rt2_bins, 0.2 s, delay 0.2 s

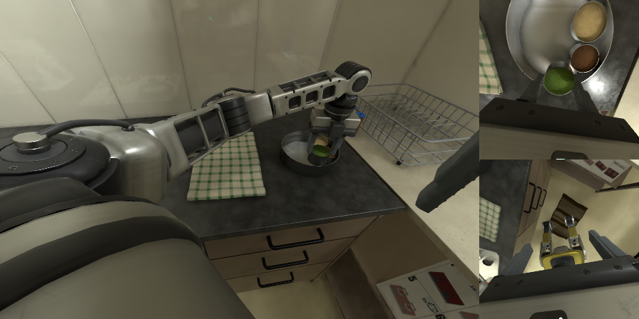R 276 -49 1180, 0 0 -100, 0 -100 0, 110. L 570 189 951, -1 0 -100, 64 -77 -1, 59. Base. Head 46 43. Camera 98 59 1305, 51 52 -68, 72 -70 0

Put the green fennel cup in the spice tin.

0 128 128 128 128 128 128 0 128 128 119 128 128 128 126 128 128 128 128 128
